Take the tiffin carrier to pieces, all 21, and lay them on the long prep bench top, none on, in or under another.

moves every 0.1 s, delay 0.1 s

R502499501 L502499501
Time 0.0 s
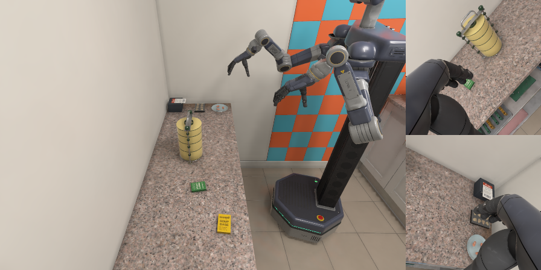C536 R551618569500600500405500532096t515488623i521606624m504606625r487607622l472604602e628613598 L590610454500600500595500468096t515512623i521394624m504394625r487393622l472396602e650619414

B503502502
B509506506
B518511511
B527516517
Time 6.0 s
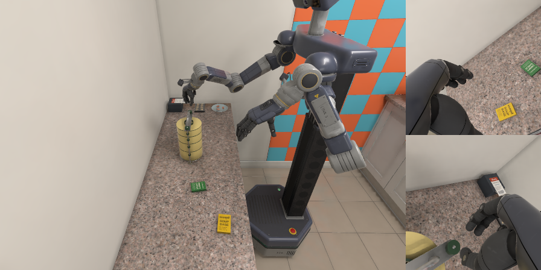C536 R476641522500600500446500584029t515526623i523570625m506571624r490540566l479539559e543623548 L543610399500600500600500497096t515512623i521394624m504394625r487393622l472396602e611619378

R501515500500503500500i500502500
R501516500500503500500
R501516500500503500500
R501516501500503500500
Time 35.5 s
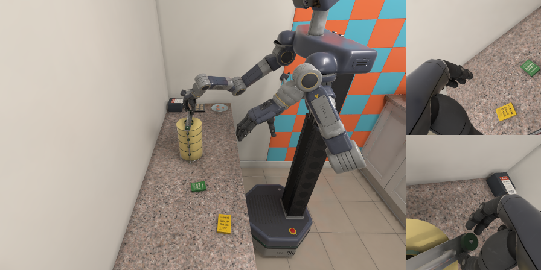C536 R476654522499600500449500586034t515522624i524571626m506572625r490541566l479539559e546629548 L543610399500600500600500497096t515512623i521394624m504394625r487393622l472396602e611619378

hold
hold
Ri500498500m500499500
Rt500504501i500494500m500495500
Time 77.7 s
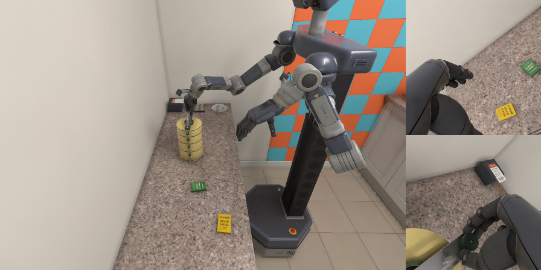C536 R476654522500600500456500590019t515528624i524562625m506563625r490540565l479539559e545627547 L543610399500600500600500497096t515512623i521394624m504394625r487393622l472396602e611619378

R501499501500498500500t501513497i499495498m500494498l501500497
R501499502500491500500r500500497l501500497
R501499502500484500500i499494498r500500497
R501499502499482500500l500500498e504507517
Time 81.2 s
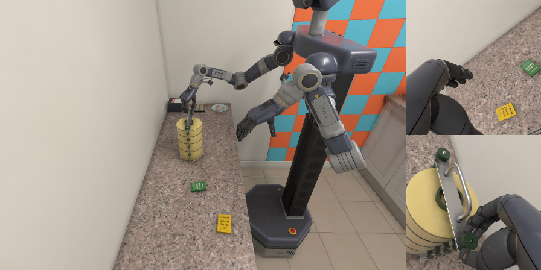C536 R476654522500600500430500429020t516528625i524563626m506564626r490543556l478542551e555632577 L543610399500600500600500497096t515512623i521394624m504394625r487393622l472396602e611619378

Rt499496500i500505500m500505500
Rt500493500i499508500m500507500r500499502l500499501
Rt500496500r500498506l501498505
Ri499503500r500498504l500498504
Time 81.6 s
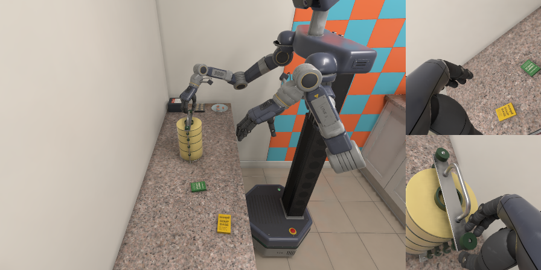C536 R476653522500600500430500429034t515522625i524571626m506571626r490542558l478541552e555632577 L543610399500600500600500497096t515512623i521394624m504394625r487393622l472396602e611619378

Rr500499506l501499506
R502499501500502500500i500501500r500499505l500499504
R502498501500509500500l501500504
R502496501500515500500t500499500i500502500m500502500r500500502l500500502
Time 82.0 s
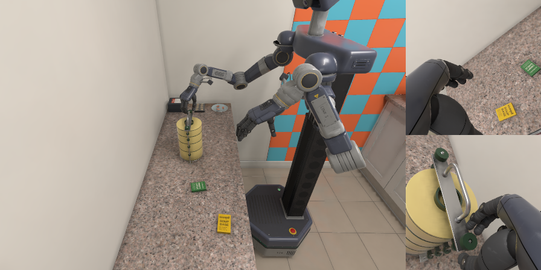C536 R476653522500600500426500433035t515522625i523572626m506572626r490540565l479539559e556633577 L543610399500600500600500497096t515512623i521394624m504394625r487393622l472396602e611619378

R501496501500517500500r500500501
R501496500500518500500t500498500i500501500
R501496501500518500500
R501495501500518500500t500498500i500502500m500502500
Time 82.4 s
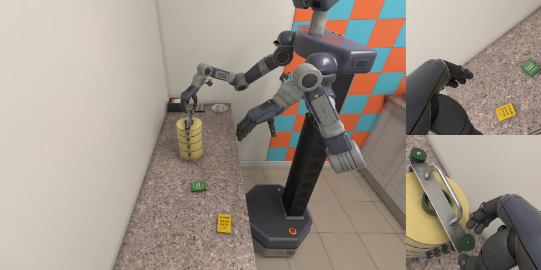C536 R476652522500600500412500453038t515520624i523574626m506574626r490540566l479539559e556634576 L543610399500600500600500497096t515512623i521394624m504394625r487393622l472396602e611619378

R501495501500518501500
R502496501500518500500t500498500i500502500e497499496
R502496501500518500500e496497495
R501496501500518500500t500498500i500501500m500502500e495497493
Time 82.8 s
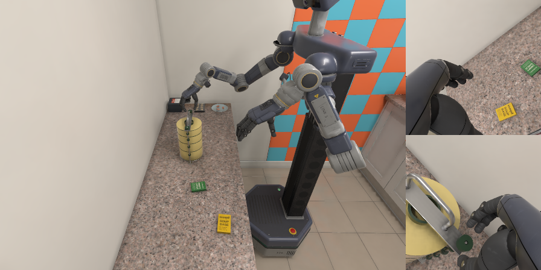C536 R477650522500600499402500479042t515519624i523576626m506575626r490540566l479539559e556635574 L543610399500600500600500497096t515512623i521394624m504394625r487393622l472396602e611619378

R501496500500518500500i500501500
R501496501500518500500t500498500i500502500
R501496501500517500500m500501499
R501496501501516500500
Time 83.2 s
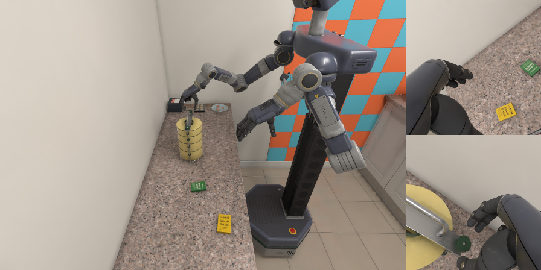C536 R477648522500600499401500510046t515517624i523577626m506577626r490540566l479539559e553633569 L543610399500600500600500497096t515512623i521394624m504394625r487393622l472396602e611619378

R501497501501509500500
R501499501500503500500
hold
hold
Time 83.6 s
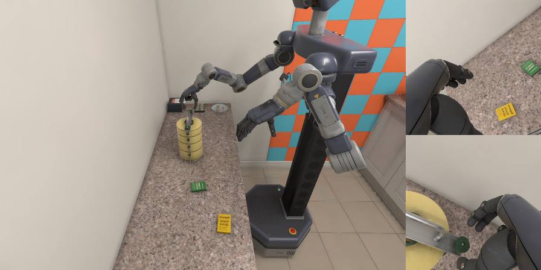C536 R476648522500600500402500519046t515516624i523578626m506578625r490540566l479539559e552633567 L543610399500600500600500497096t515512623i521394624m504394625r487393622l472396602e611619378

hold
hold
hold
R502500501
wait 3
Rt500499500i500502500m500499500
Rt500492501i498509501m499488495
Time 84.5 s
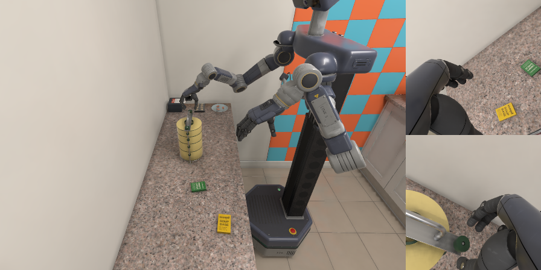C536 R477648522500600500402500519047t515516624i523578626m506578625r490540566l479539559e552633567 L543610399500600500600500497096t515512623i521394624m504394625r487393622l472396602e611619378

Rt500482501i495519501m499472477
Rt500476499i494522499m500468458
Rt501480498i494518497m500480461
Ri498509497
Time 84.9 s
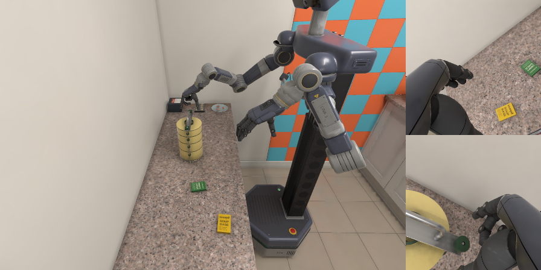C536 R477648522500600500402500519066t515492624i517602625m505544586r490540566l479539559e552633567 L543610399500600500600500497096t515512623i521394624m504394625r487393622l472396602e611619378

Ri498504499m501499490
Rm500500495
Rm500500496
Rt499502501i499498501
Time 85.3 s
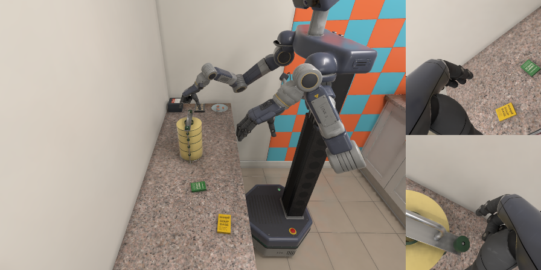C536 R477648522500600500402500519071t516488623i516605624m506543575r490540566l479539559e552633567 L543610399500600500600500497096t515512623i521394624m504394625r487393622l472396602e611619378

R501500501500504500500t499507502i499492503
R501501501500511500500t500513503i500486504m500500498r500500499l500500499
R501502501500516500500t500510501i500488501m501500500r500500501l501500500
R501502501500517500500t500509499i500493499m500500501
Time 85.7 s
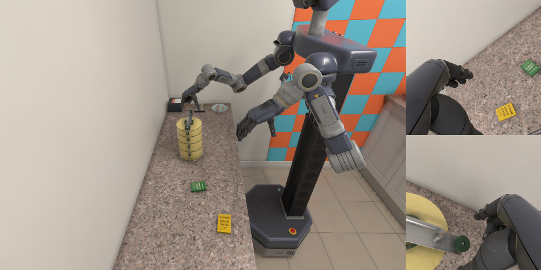C536 R477649522500600500406500533053t515499626i515592627m506543573r490540565l479539559e551632564 L543610399500600500600500497096t515512623i521394624m504394625r487393622l472396602e611619378

R501502501500517500500t500505499i500496498m500500501r500500501l500500501
R501502501500517500500t500507499i500493499
R502502501500517500500t500511500i500489500
R502503501500517500500t500511500i500488500
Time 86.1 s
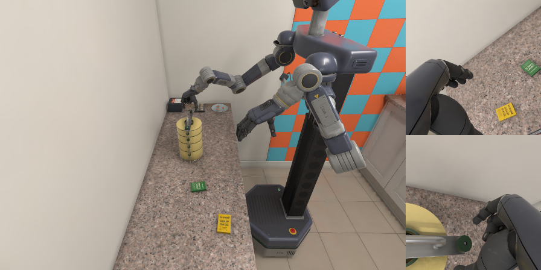C536 R477650522500600500418500557040t515508625i515583625m506543574r490540566l479539560e549631559 L543610399500600500600500497096t515512623i521394624m504394625r487393622l472396602e611619378

R501503501500517500500t500510500i500489500e494493489
R501504501500517500500t500509500i500495500
R501504501500517500500t500499500
R502505501500517500500t500504499i500493499m500500499r500500499l500500499
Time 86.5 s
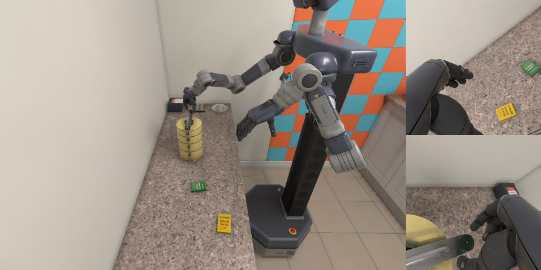C536 R477652522500600499435501576025t515519625i515574626m506543574r490540566l479539560e547629553 L543610399500600500600500497096t515512623i521394624m504394625r487393622l472396602e611619378

R502505501501517500500t500502500i500498500m500501500
R501504501500516500500t500505499i500496499
R501502501500512500500t501510498i501491498m500500498r500500498l500500498
Rt500501500i500501500m500500501r500500501l500500501
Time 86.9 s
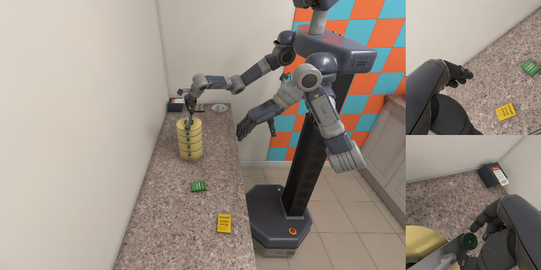C536 R477654522500600500455500589018t515523624i516568624m506544573r490540565l479539559e545627548 L543610399500600500600500497096t515512623i521394624m504394625r487393622l472396602e611619378

Rm500500501r500500501
Ri499504501
Rt500503501i500497501
R501500501t500505500i500496500
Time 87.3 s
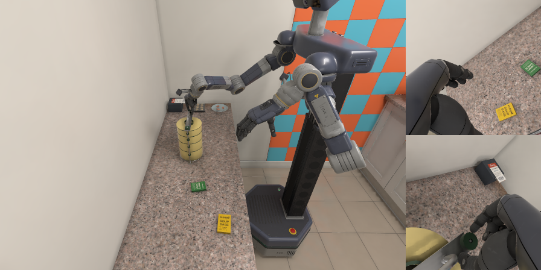C536 R477654522500600500456500590019t515523624i515570625m506544574r490540566l478539560e545627548 L543610399500600500600500497096t515512623i521394624m504394625r487393622l472396602e611619378

Rt500506500i500495500
Rt500506500i500494500
hold
Rt500499500i500495500
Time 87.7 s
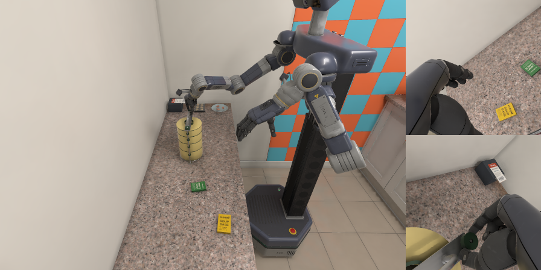C536 R477654522500600500455500589011t515528625i515565626m506544574r490540566l478539560e545627548 L543610399500600500600500497096t515512623i521394624m504394625r487393622l472396602e611619378

Rt500505498i500495498l501500499
Rt501512496i501489496m500500497r500500497l501500497
Rt502519494i503484494
Rm500500497r500500497
R501499501500493501500t502517495m500500497r500500497l500500498
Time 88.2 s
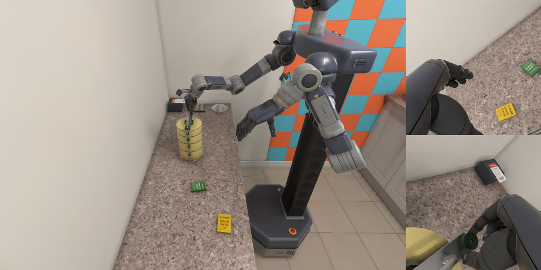C536 R477654522500600500455500589009t515529624i516563625m506544571r490540563l479539557e545627548 L543610399500600500600500497096t515512623i521394624m504394625r487393622l472396602e611619378

R501499501500482501500i502484495m500500497l500500498
R501499501500476500500m500500497r500500497l500500498
R501499501500474500500m500500497r500500497l501501498e507508522
R500499501500474500500
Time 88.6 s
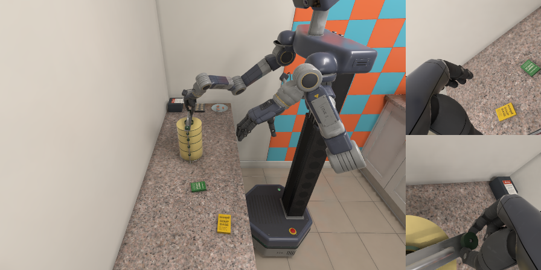C536 R477654522500600500429500570009t516530624i516563625m506544568r490540560l479540555e548631556 L543610399500600500600500497096t515512623i521394624m504394625r487393622l472396602e611619378

R500499501499474500500m500500497r500501497l500501498
R501499501499474500500
R501499501500474500500m500500497l500500498
R501499501500474500500
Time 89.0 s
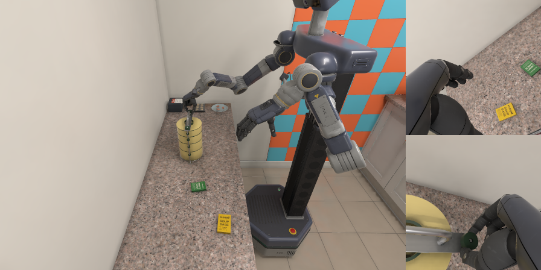C536 R477654522500600500407500536009t516530624i516563625m506544565r490541557l479541552e552634564 L543610399500600500600500497096t515512623i521394624m504394625r487393622l472396602e611619378

R501499501499474500500m500501498r499501499l500501499
R501499501499474500500e507502518
R501499501500474501500
R502499501500474501500r500502499
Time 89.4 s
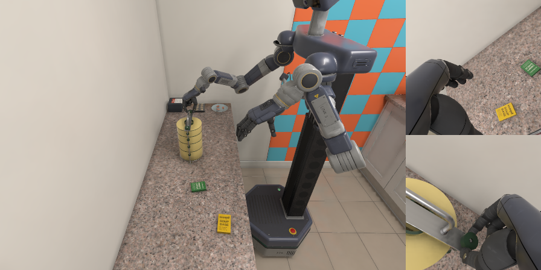C536 R476654522500600500400500497009t516530624i516563625m506545563r490542556l478541551e556636571 L543610399500600500600500497096t515512623i521394624m504394625r487393622l472396602e611619378

R502499501499474500500
R501499501499474500500
R501499501500474500500
R502499501500474500500
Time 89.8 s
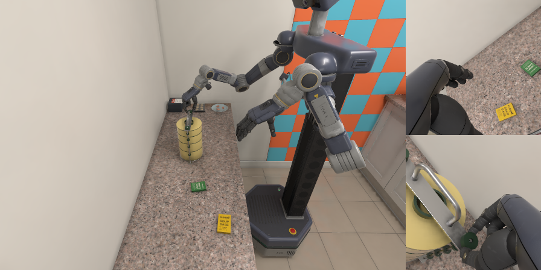C536 R476654522500600500409500458009t516530624i516564625m506545563r490543556l478542551e557635576 L543610399500600500600500497096t515512623i521394624m504394625r487393622l472396602e611619378

R501499501500474500500
R502499501500474500500
R502499501500474500500
R502499501500481500500e493490503
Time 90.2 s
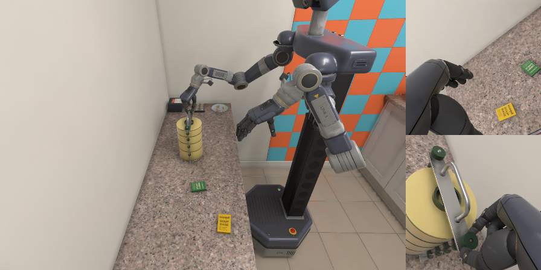C536 R476654523500600500433500426009t516530624i516564625m506545563r490543556l478542551e555632577 L543610399500600500600500497096t515512623i521394624m504394625r487393622l472396602e611619378

R502499501500491500500
hold
hold
Rt500511497i502488496
Rt500503499i500496499
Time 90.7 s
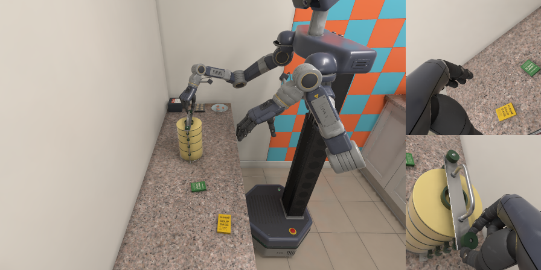C536 R476654522500600500439500421009t516530624i516564625m506545563r490543556l478542551e554630578 L543610399500600500600500497096t515512623i521394624m504394625r487393622l472396602e611619378

Rt500499500i500501500
Rt500498500i500502500
Rt500497500i500503500
Rt500495500i500504500m500500501
Rt500495500i500505500m500499505r500499502l500498504
Rt500496500m500498507r500498506l500499503
Rm500498508r500499504l501498506
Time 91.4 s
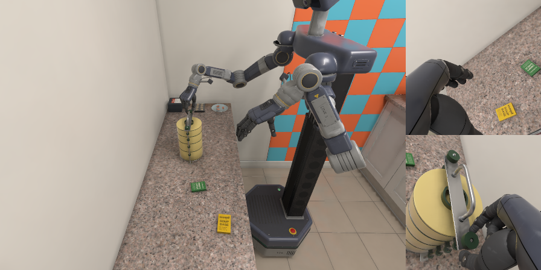C536 R477654523500600500439500421018t516524624i515571626m506544566r490542557l478540553e554630578 L543610399500600500600500497096t515512623i521394624m504394625r487393622l472396602e611619378

Rm500500506r500498506l501499504
R501499501500502500500r500499505l501499504
R501499501500509500500i500499500m500500502l500500502
R501500501500518500500r500500502
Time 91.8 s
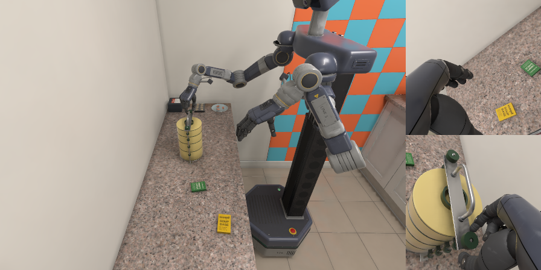C536 R476654523500600500437500423020t515523624i515572626m507544573r490540564l479539558e555631578 L543610399500600500600500497096t515512623i521394624m504394625r487393622l472396602e611619378

R502500501500530500500m500500501r500500501l500500501
R502500500500539500500
R502499500500541500500
R501499500500541500500
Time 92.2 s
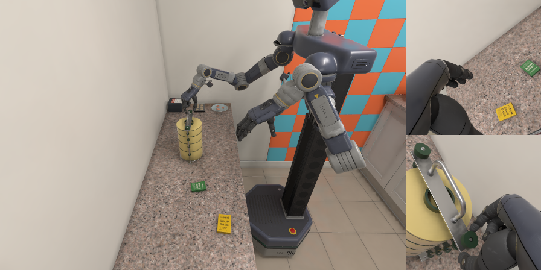C536 R477654523500600500408500462019t515523624i515571626m507543574r490540566l479539560e557635575 L543610399500600500600500497096t515512623i521394624m504394625r487393622l472396602e611619378

R501500500500540500500e493500483
R501499500500538500500e489496482
R501499501501537500500e487494479
R501500501501535500500e486492476
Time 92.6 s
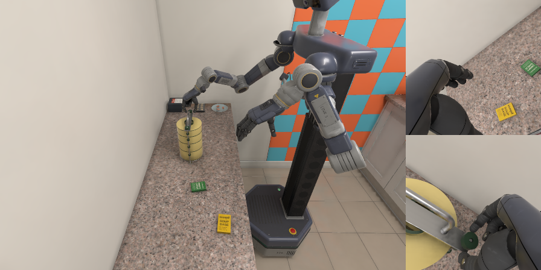C536 R477654522500600499402500520019t515523624i515571626m507543574r490540566l479539560e553635567 L543610399500600500600500497096t515512623i521394624m504394625r487393622l472396602e611619378

R501500500501533500500
R501499500500532500500
R501499501500531500500
R502499502500529500500
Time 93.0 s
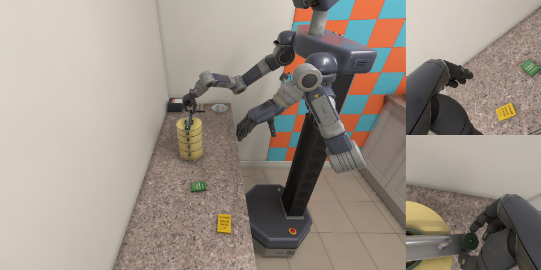C536 R477654522500600499425500566019t515523624i515571626m507543574r490540566l479539560e548631556 L543610399500600500600500497096t515512623i521394624m504394625r487393622l472396602e611619378

R502499501500527500500
R501500501500523500500
R501500501501513500500
R501499501500504500500
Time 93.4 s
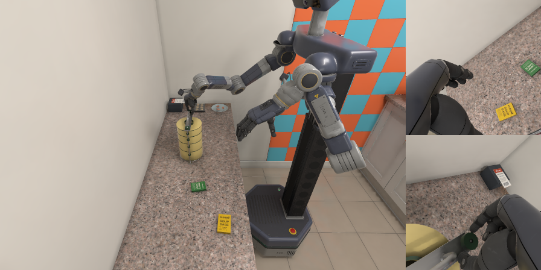C536 R477654522500600500454500589019t515523624i515571626m507543574r490540566l479539560e545627548 L543610399500600500600500497096t515512623i521394624m504394625r487393622l472396602e611619378

hold
R502499501500500500500t500504501i500494500
hold
Rt500504500i500494499
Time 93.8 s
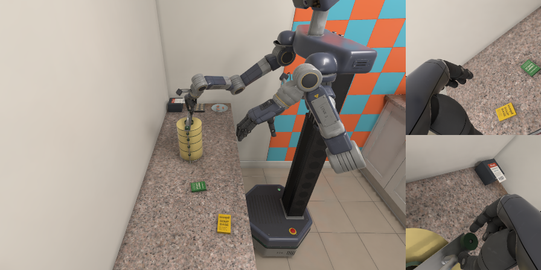C536 R477654522500600500456500590018t515523624i515570626m507543574r490540566l479539560e545627548 L543610399500600500600500497096t515512623i521394624m504394625r487393622l472396602e611619378

Rt499506500i500494500
Rt499506500i500495500
Rt500501500i500499500
R501500501t501507498i501493498m500500499r500500499l500500499
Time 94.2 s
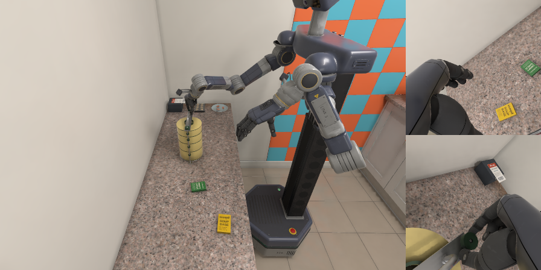C536 R477654522500600500456500590011t515528625i515565626m507543574r490540566l479539560e545627548 L543610399500600500600500497096t515512623i521394624m504394625r487393622l472396602e611619378

Rt501513495i502486495m500500497r500500497l501500497
R501500501500498500500t502517494i503483494
R501499501500491500500m500500497r500500497l501501497
R501497501500483500500t501518495i502483494m500500497r500500497l501500497e503505516
R501498501499474500500i502483494m500500497l500500498e506508523
